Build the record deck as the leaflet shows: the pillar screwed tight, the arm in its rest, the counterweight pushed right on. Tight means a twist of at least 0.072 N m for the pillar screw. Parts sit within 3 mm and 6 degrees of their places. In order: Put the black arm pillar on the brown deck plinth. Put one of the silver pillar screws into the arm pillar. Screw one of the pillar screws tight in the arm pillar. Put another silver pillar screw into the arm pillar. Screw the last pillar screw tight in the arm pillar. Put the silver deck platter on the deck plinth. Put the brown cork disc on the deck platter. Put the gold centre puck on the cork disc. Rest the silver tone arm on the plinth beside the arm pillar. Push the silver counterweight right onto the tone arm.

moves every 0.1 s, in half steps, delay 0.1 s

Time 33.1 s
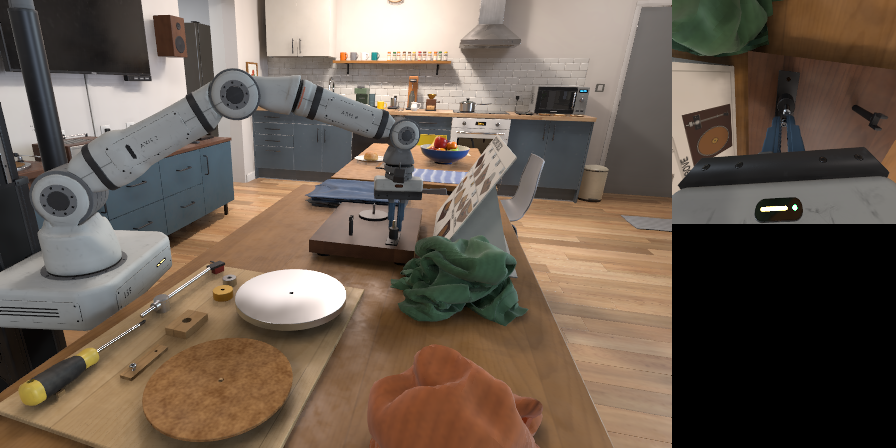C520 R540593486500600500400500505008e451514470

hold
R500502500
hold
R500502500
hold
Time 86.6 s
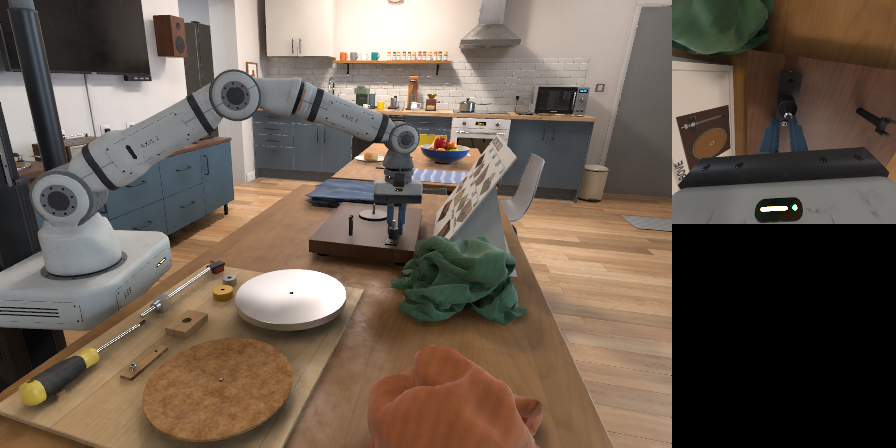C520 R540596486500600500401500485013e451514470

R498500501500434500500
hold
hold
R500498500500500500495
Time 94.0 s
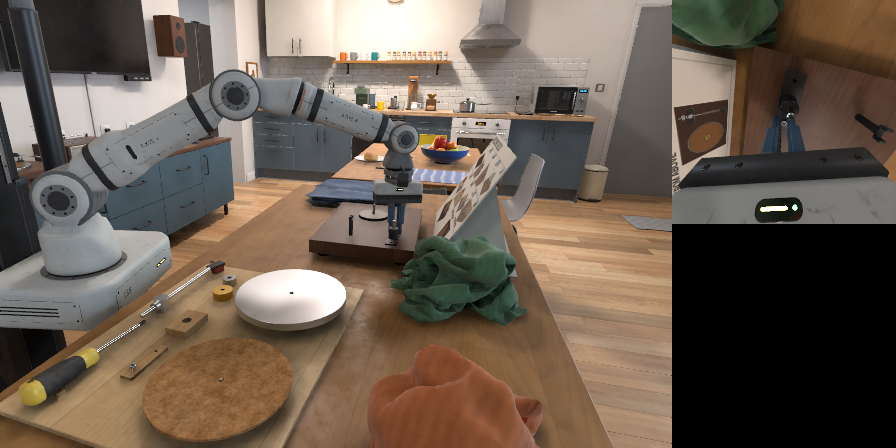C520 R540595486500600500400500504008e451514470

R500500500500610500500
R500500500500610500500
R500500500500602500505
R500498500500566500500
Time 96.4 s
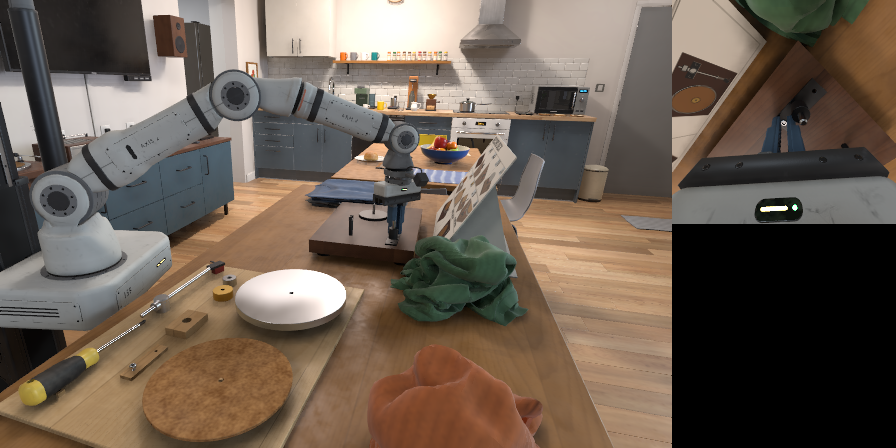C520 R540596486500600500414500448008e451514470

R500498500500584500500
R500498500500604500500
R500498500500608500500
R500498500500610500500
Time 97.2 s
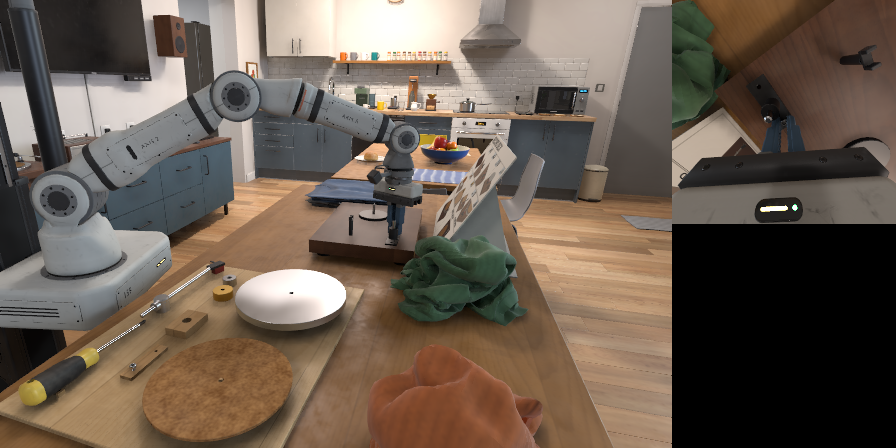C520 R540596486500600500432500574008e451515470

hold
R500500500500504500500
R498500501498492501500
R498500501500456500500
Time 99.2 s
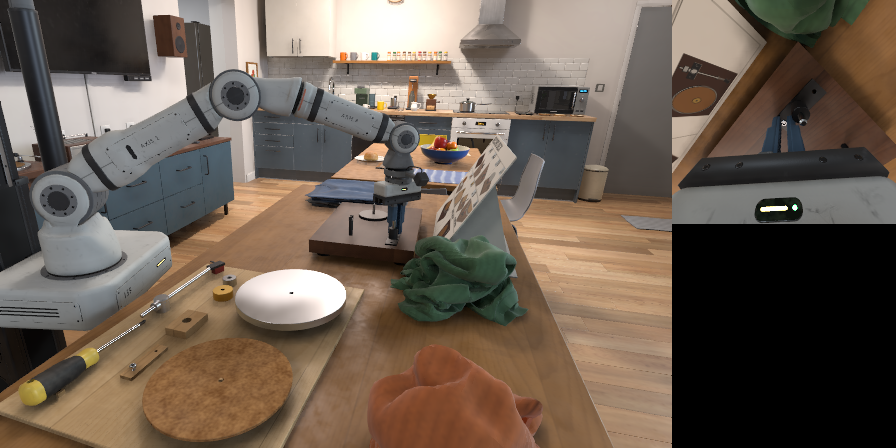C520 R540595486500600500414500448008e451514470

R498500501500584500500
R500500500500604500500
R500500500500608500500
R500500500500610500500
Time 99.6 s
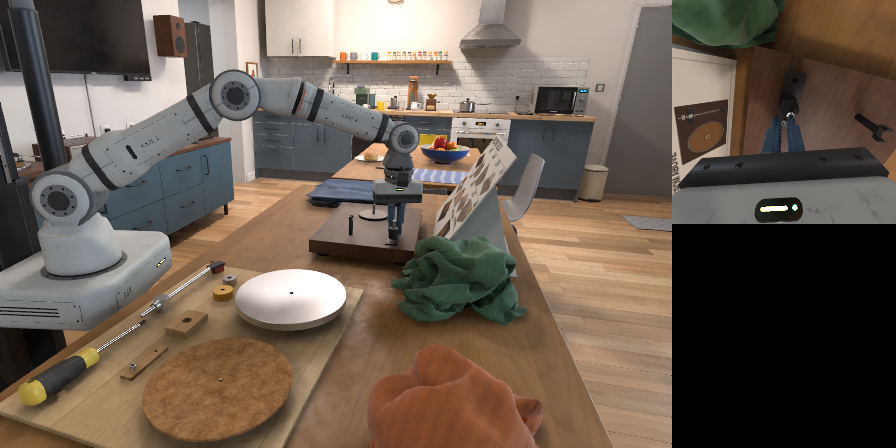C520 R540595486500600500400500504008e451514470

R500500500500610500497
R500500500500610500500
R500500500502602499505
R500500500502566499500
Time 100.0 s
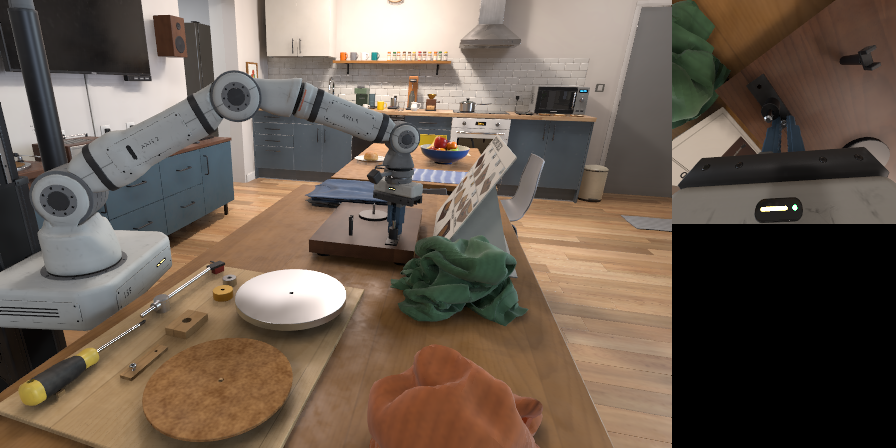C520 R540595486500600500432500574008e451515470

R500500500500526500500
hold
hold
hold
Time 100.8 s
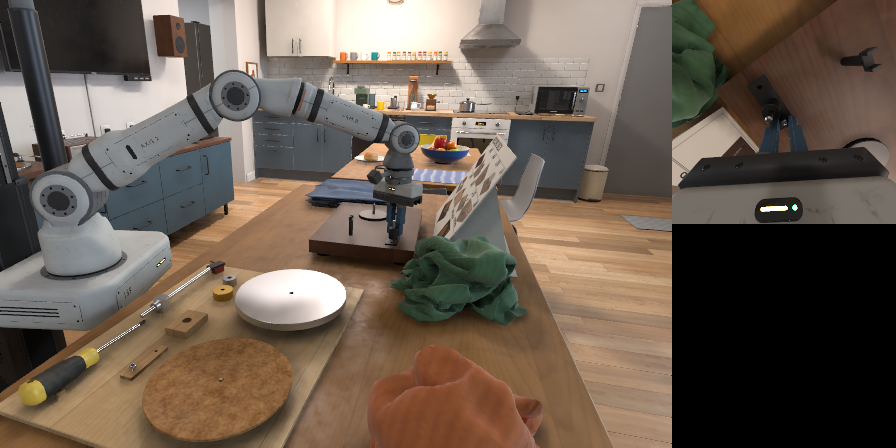C520 R540596486500600500419500559013e451514470

R498498501500392500500
R498498501500390500500
R500500500500390500500
R500500500500398500500
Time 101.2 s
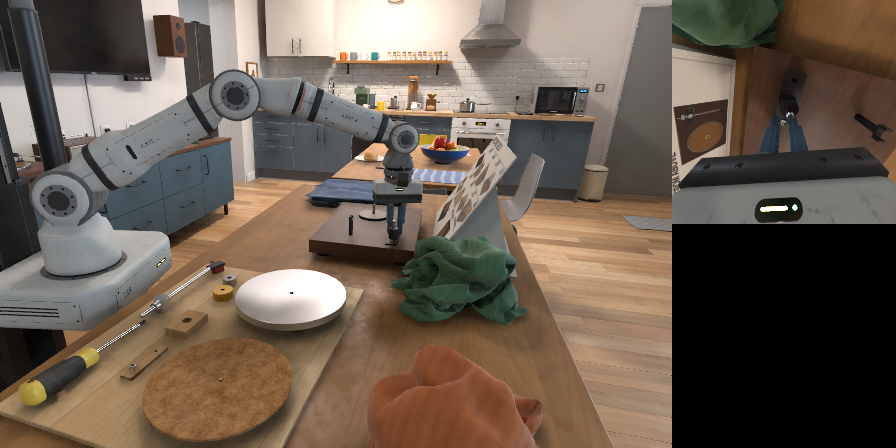C520 R540595486500600500401500484013e451514470

R500500500500436500500
R500498500500474500500
R500500500
hold
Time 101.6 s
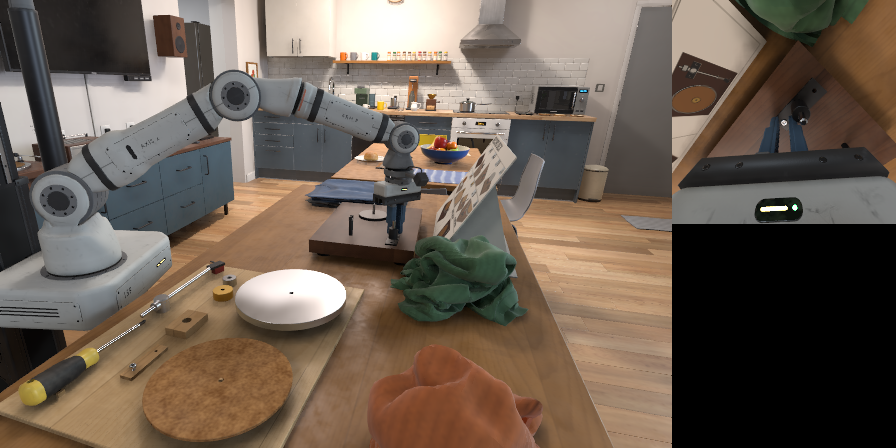C520 R540595486500600500415500448013e451514470

hold
hold
hold
hold
R500500500
hold
hold
hold
hold
R499502498
hold
R500500500
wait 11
R499500498500500500493
hold
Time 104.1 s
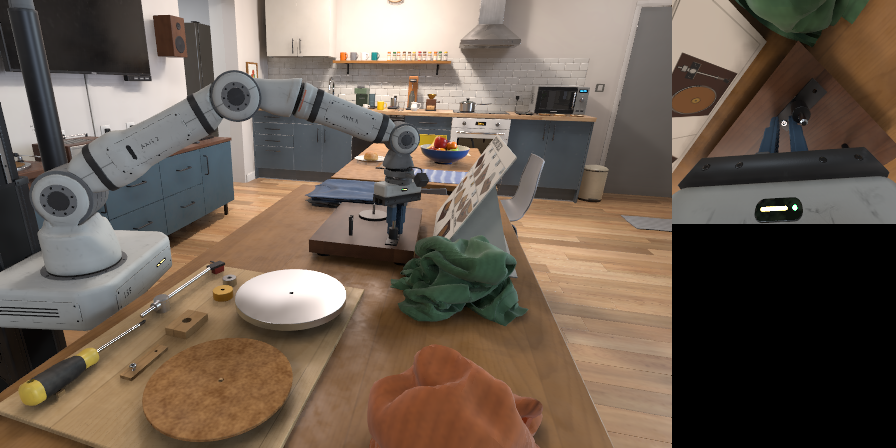C520 R540596486500600500415500448013e451515470

R500498500
hold
hold
hold
R500498500500512500497
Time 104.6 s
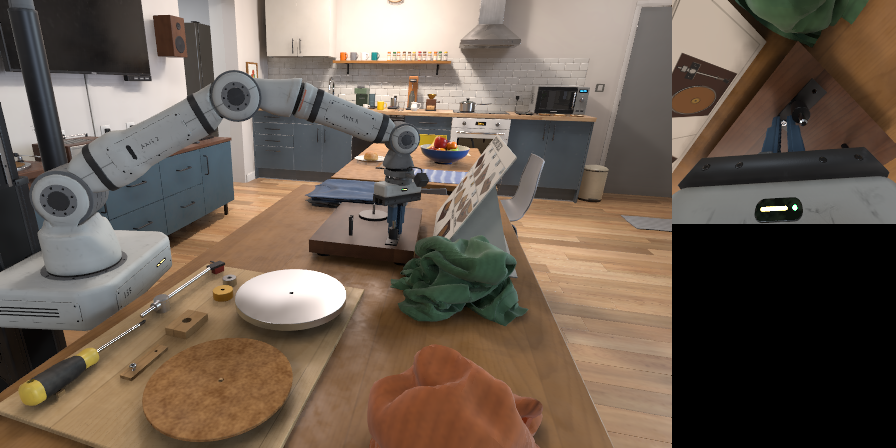C520 R540596486500600500415500448008e451514470

R500498500500524500500
R500498500500530500500
R500500500500528500500
R500500500500520500500
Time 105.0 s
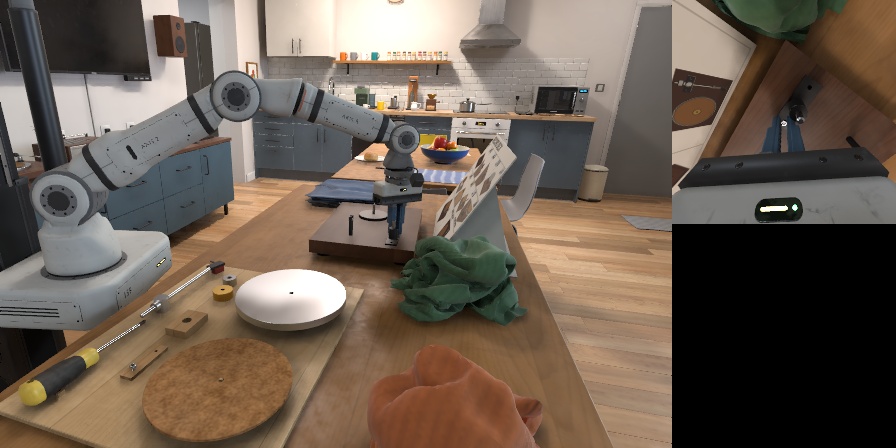C520 R540596486500600500407500464008e451515470

R500500500500514500500
R500500500500498500500
R500500500500494500500
hold
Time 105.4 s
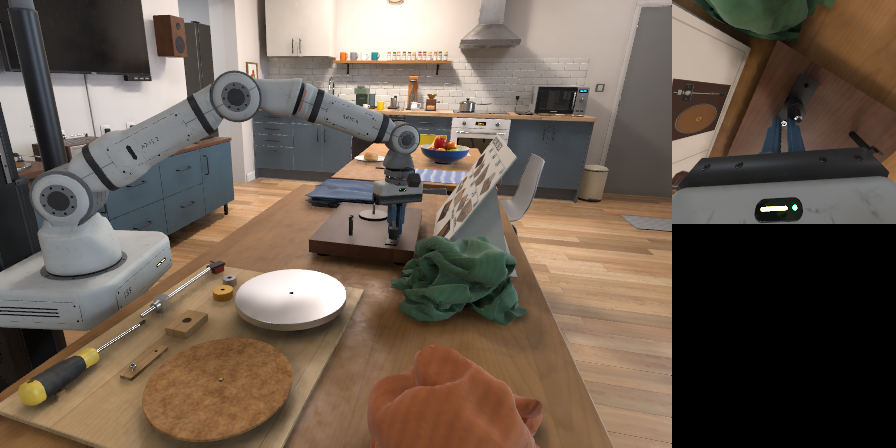C520 R540596486500600500406499467008e452515470

hold
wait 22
R500500500500506500500
R500498500500510500500
R500498500500512500500
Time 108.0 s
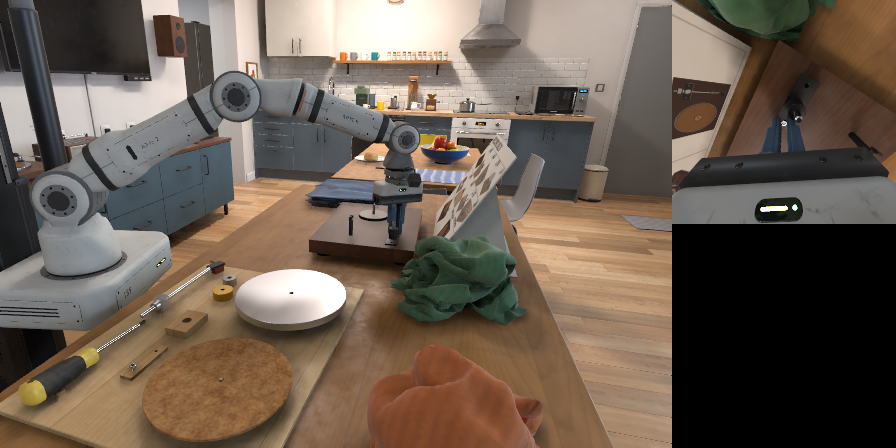C520 R540596486499600500405499468008e452515470

R500498500500512500500
R500498500500510500500
R500498500500506500500
R500498500500504500500
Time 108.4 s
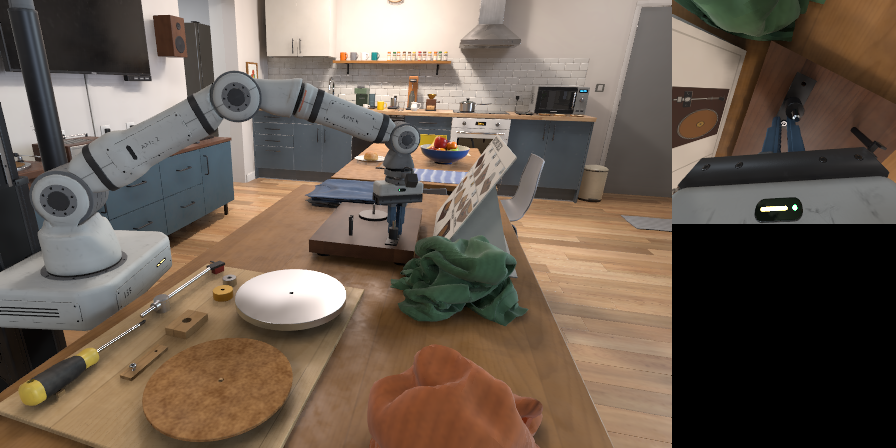C520 R540596486499600500403499475008e452515470

R500498500500504500500
R500498500500504500500
R500498500500506500500
R500498500500508500500
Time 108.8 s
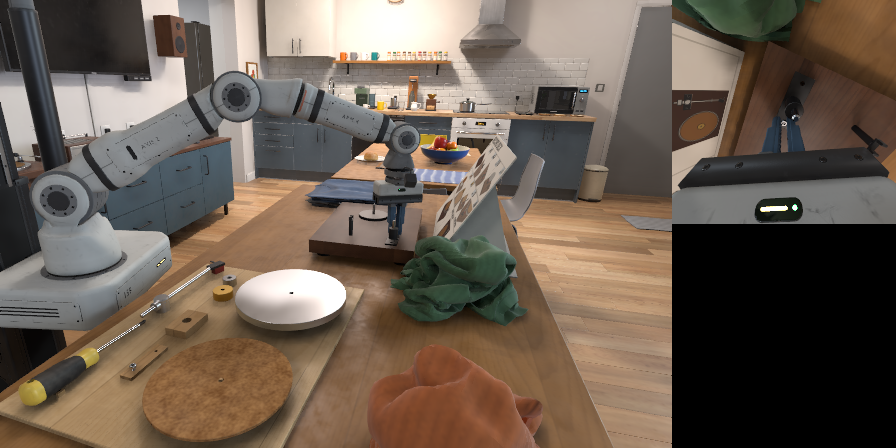C520 R540596486499600500402499478008e452515470

R500500500500510500500
R500500500500508500500
R500500500500506500500
R500500500500506500500
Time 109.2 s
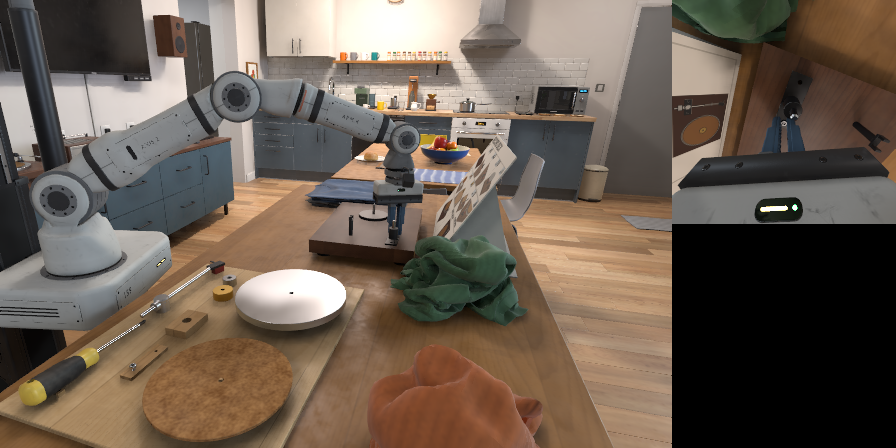C520 R540596486499600500401499484008e452515470

hold
R500500500500504500500
R500500500500504500500
R500500500500508500500
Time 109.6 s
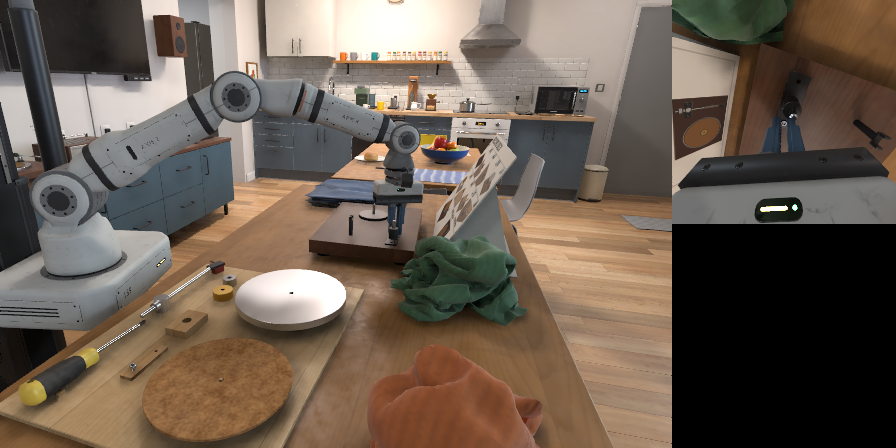C520 R540596486499600500401499487008e452515470

R500500500500512500500
R500500500500512500500
R500500500499512498500
R500500500500510500500
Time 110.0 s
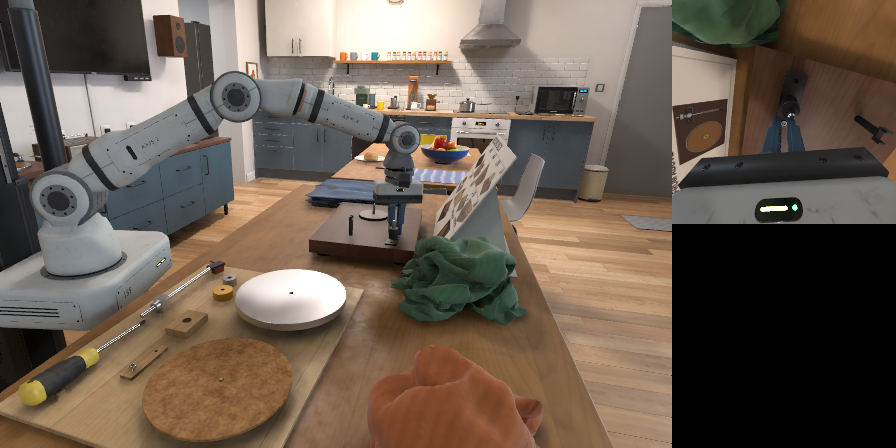C520 R540596486499600500400499493008e452515470

R500500500500506500500
R500500500500504500500
R500500500500504500500
R500500500500504500500
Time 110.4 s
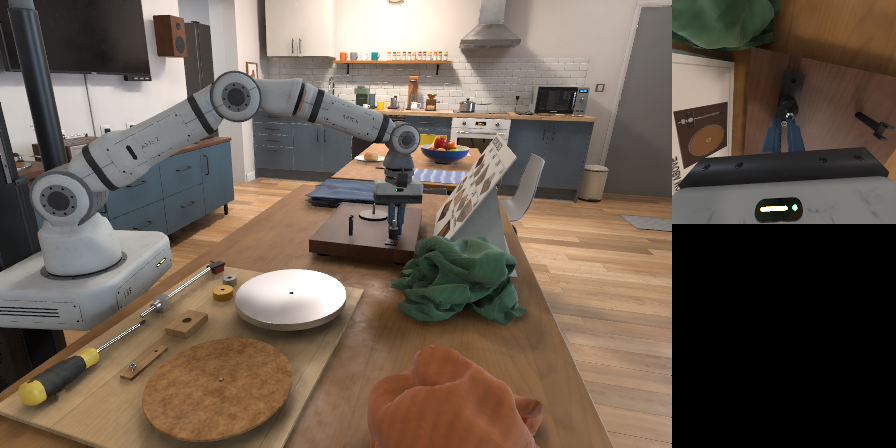C520 R540596486499600500400499498008e452515470

R500500500500506500500
R500500500500508500500
R500500500500510500500
R500500500500500500500
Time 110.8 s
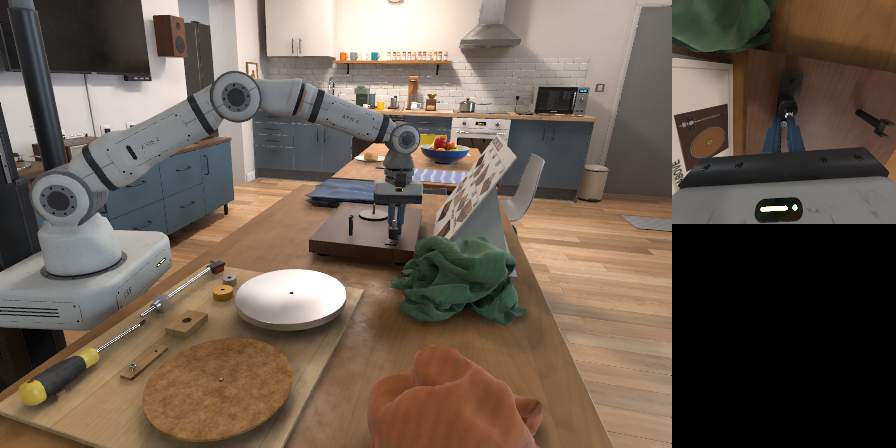C520 R540596486499600500400499502008e452515470

hold
hold
hold
hold
R500500500500500500505
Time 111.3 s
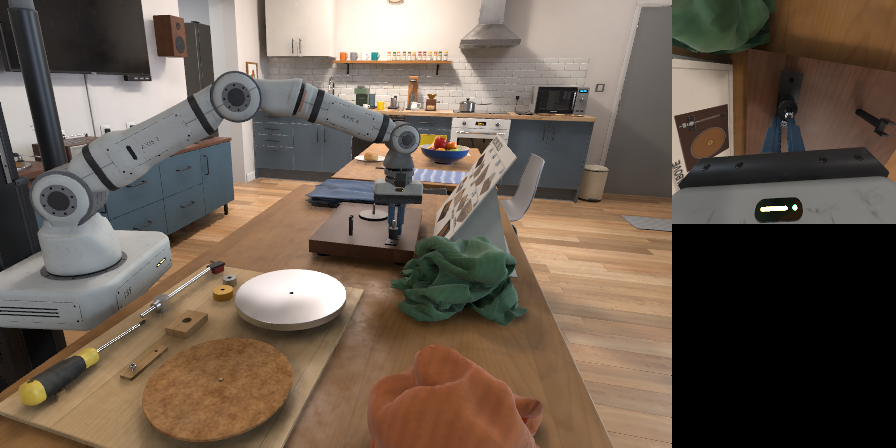C520 R540596486499600500400499502008e452515470

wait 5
R500498500
hold
hold
R500498500500500500494
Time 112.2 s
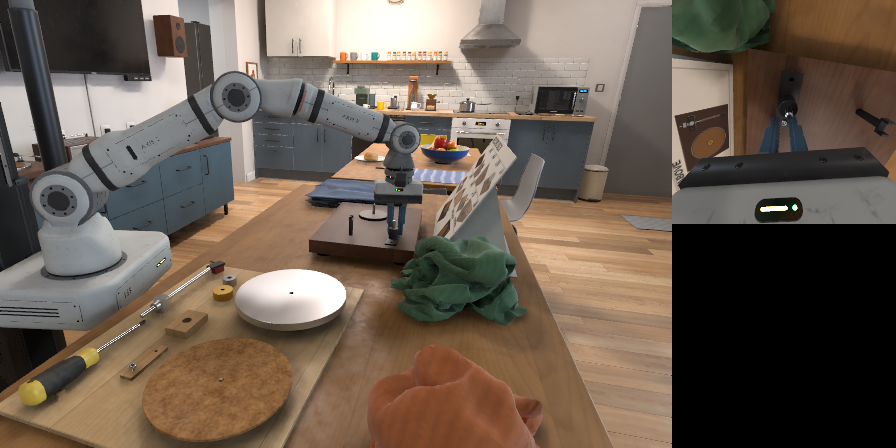C520 R540595486499600500400499502013e452515470

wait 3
R500500500
R500500500500500500497
hold
hold
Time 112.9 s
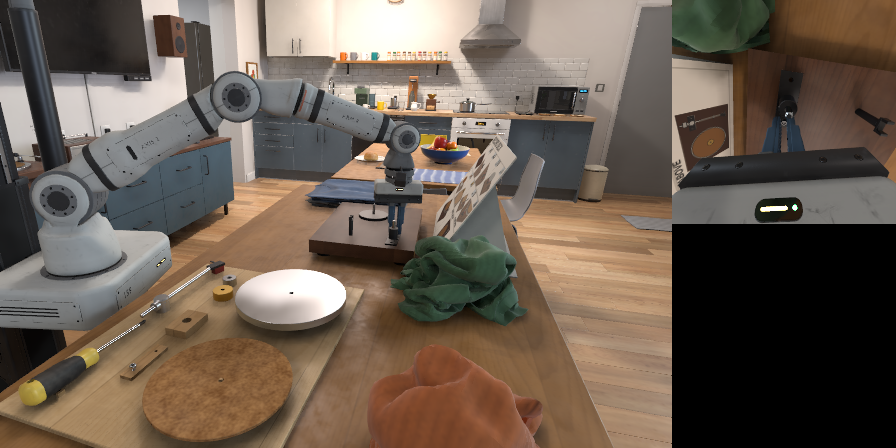C520 R540595486499600500400499502007e452515470

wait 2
R500500500500502500500
R500500500500506500500
R500500500500508500500
R500500500500508500500
R500500500500508500500
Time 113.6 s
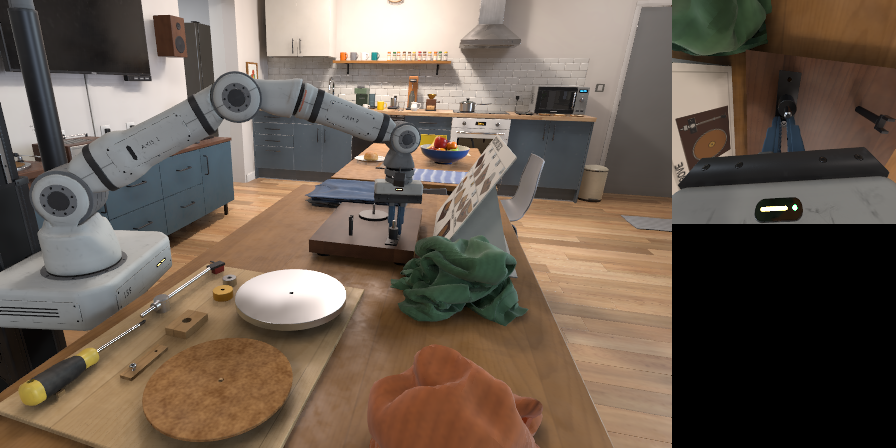C520 R540595486499600500400499507007e452515470

R500500500500508500500
R500500500500508500500
R500500500500508500500
R500500500500508500500
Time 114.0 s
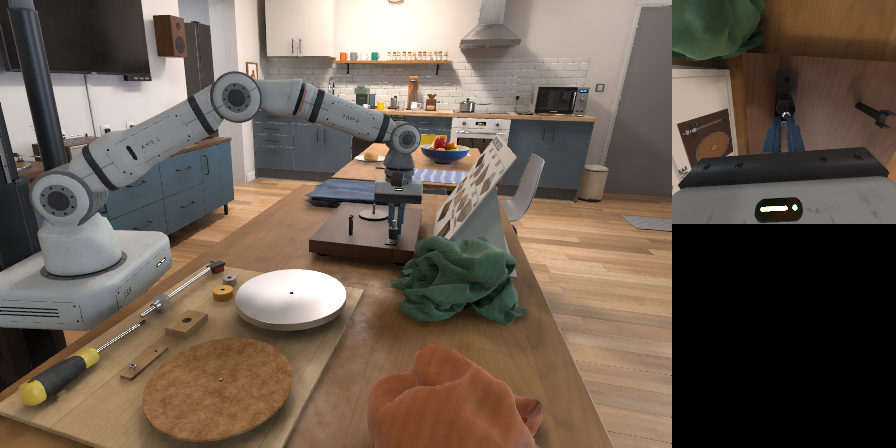C520 R540595486499600500401499512007e452515470

R500500500500508500500
hold
hold
hold
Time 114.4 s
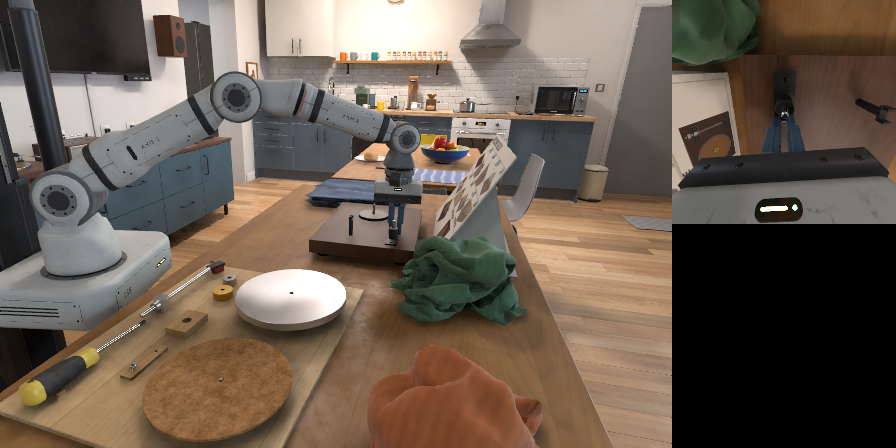C520 R540595486499600500401499516008e452515470

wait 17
R500500500500504500500
R500500500499510498500
R500500500499512498500
R500500500500512500500
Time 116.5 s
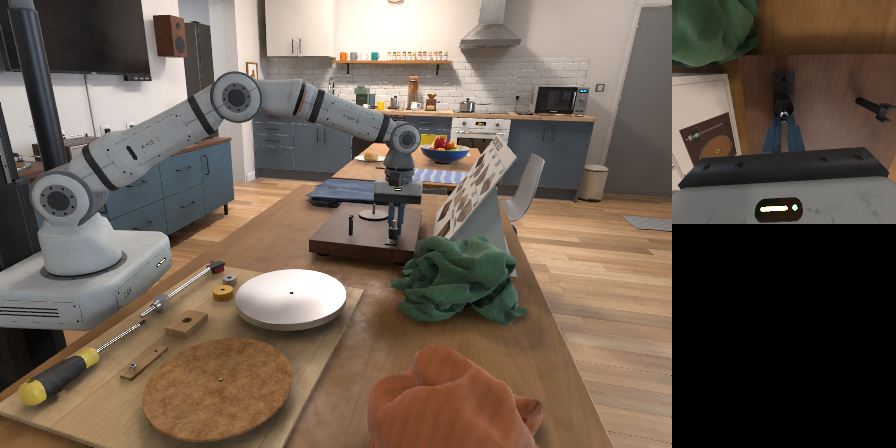C520 R540595486499600500402499519008e452515470

R500500500500510500500
hold
R500500500500504500500
R500500500500506500500
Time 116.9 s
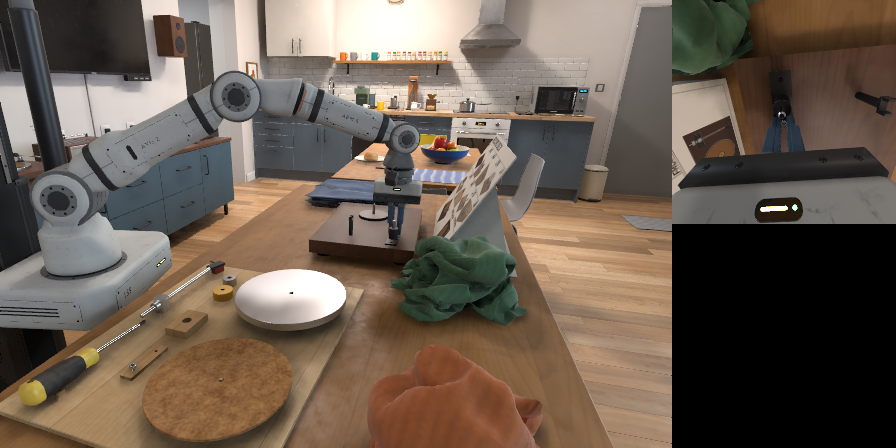C520 R540595486499600499403499525008e452515470

hold
R500500500500504500500
R500500500500504500500
R500500500500504500500
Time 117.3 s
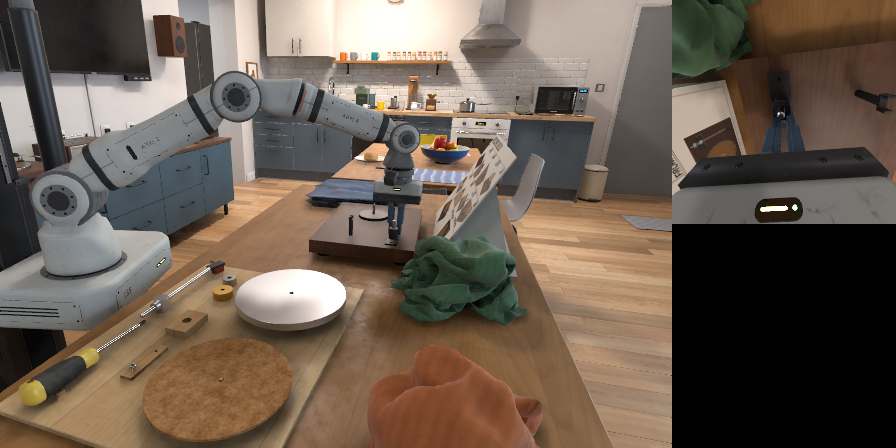C520 R540595486499600499404499528008e452515470

R500500500500504500500
R500500500500504500500
R500500500500506500500
hold
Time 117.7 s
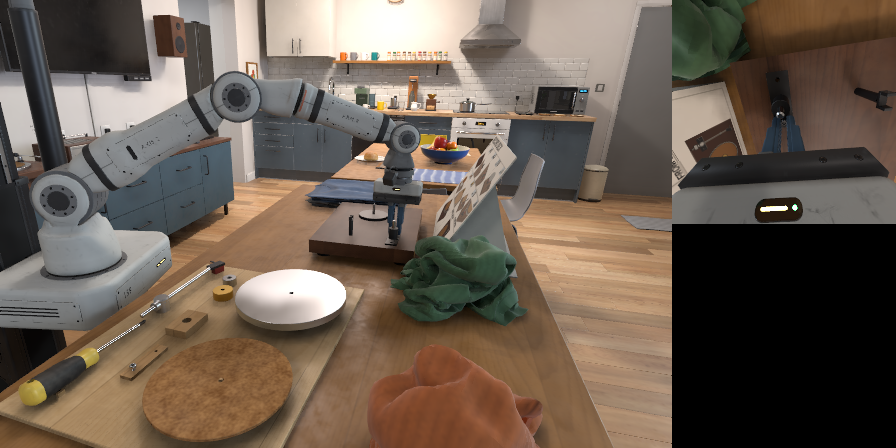C520 R540595486499600499405499531008e452515470

R500500500500506500500
R500500500500510500500
R500500500500512500500
R500500500500512500500
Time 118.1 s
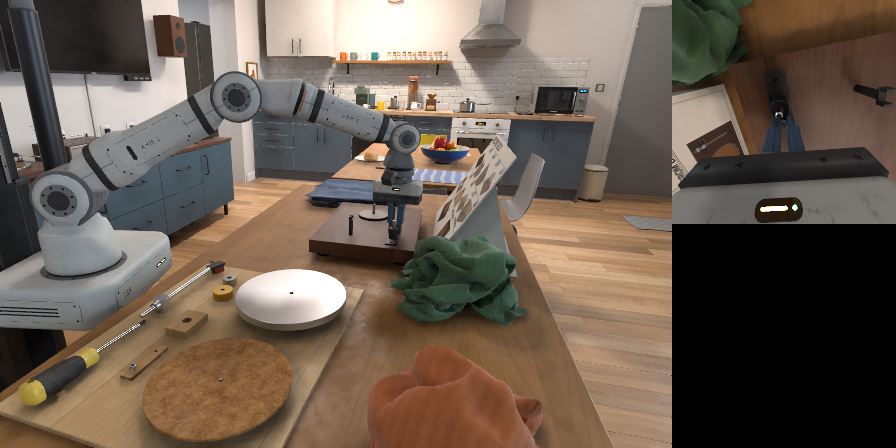C520 R540595486499600499406499535007e452515470

R500500500500510500500
R500500500500508500500
R500500500502506499500
R500500500502504499500
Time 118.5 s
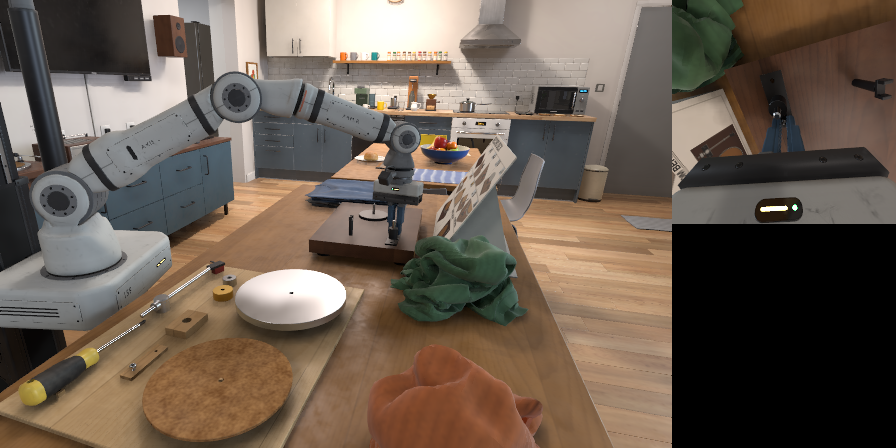C520 R540595486499600500409499542007e452515470

R500500500500504500500
R500500500500504500500
R500500500500506500500
R500500500500510500500
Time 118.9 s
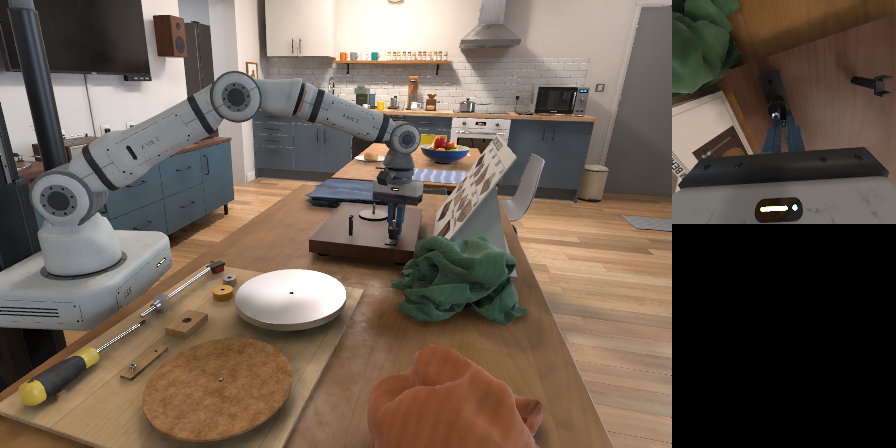C520 R540595486499600500410499544007e452515470

R500500500500510500500
R500500500500508500500
hold
R500500500500504500500
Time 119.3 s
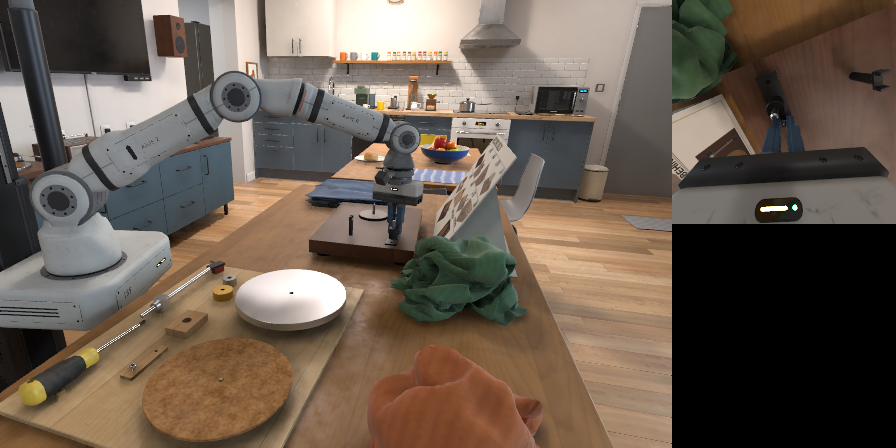C520 R540595486499600500413499550007e452515470

R500500500500504500500
R500500500500504500500
R500500500499506498500
R500500500499510498500
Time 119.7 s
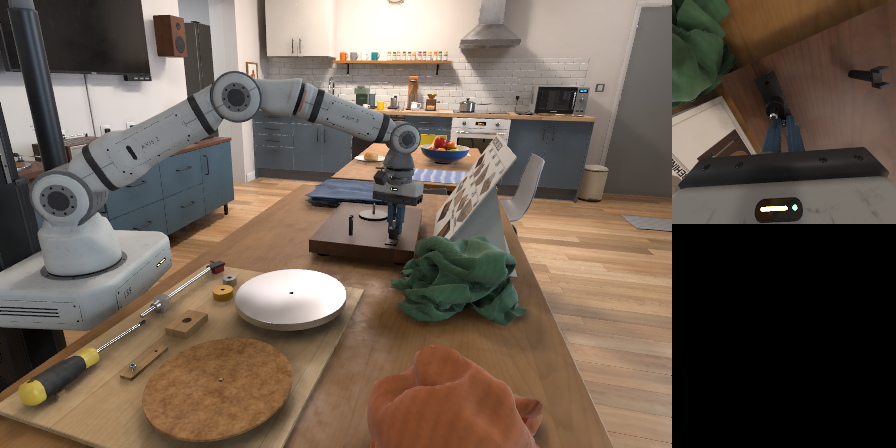C520 R540595486499600500414499552007e452515470

R500500500500512500500
R500500500500514500500
R500500500500512500500
R500500500500512500500
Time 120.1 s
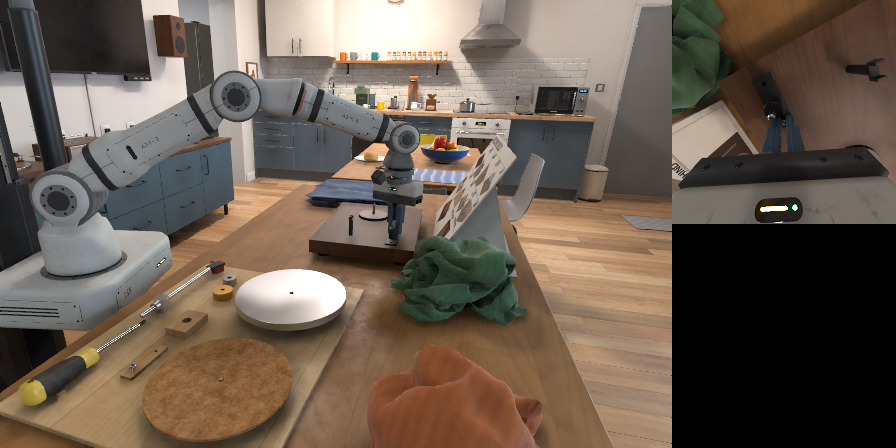C520 R540595486499600500419500558007e451515470

R500500500500512500500
R500500500500512500500
R500500500500512500500
R500500500500512500500
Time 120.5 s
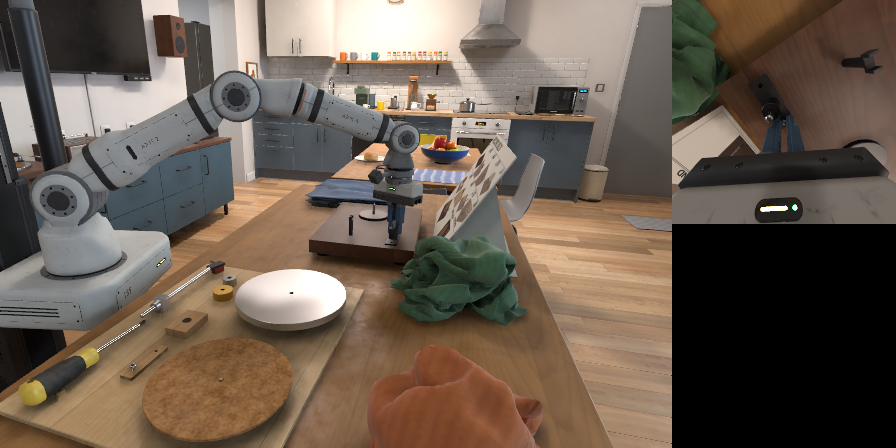C520 R540595486499600500424500565007e452515470

R500500500500512500500
R500500500500512500500
R500500500500510500500
R500500500500508500500
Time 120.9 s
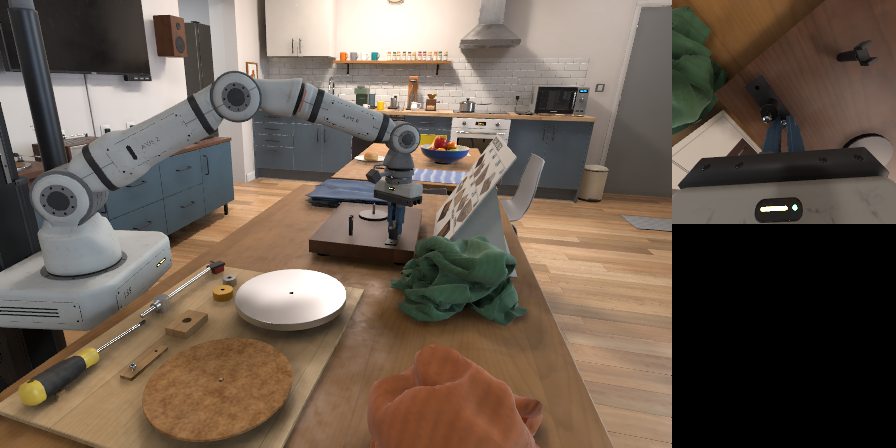C520 R540595486499600500430500571008e452515470

R500500500500506500500
hold
R500500500500504500500
R500500500500506500500
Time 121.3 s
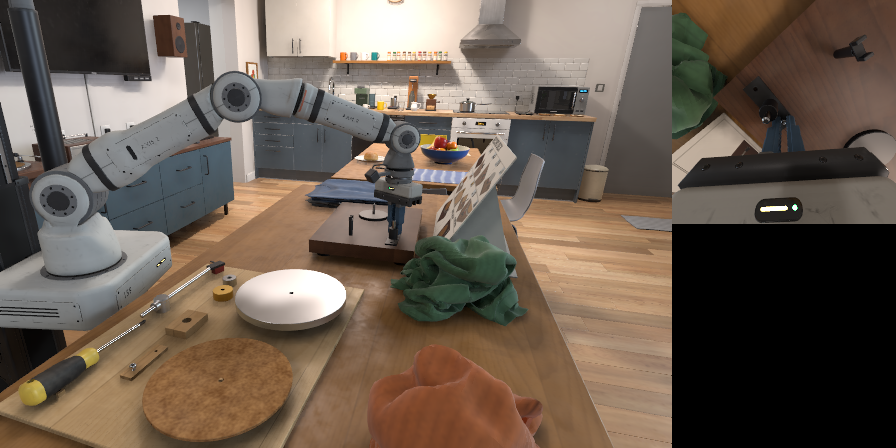C520 R540595486499600500433500574008e452515470

hold
hold
R500500500500504500500
R500500500500510500500
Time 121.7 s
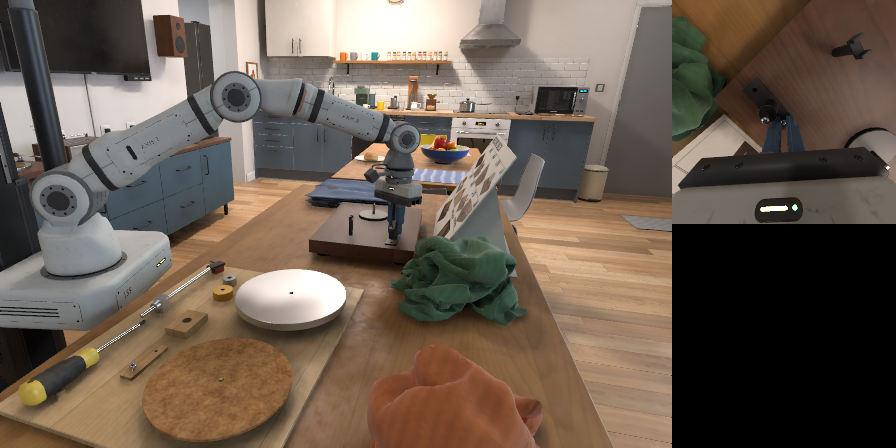C520 R540595486499600500435500576008e452515470

R500500500500512500500
R500500500500512500500
R500500500500510500500
hold
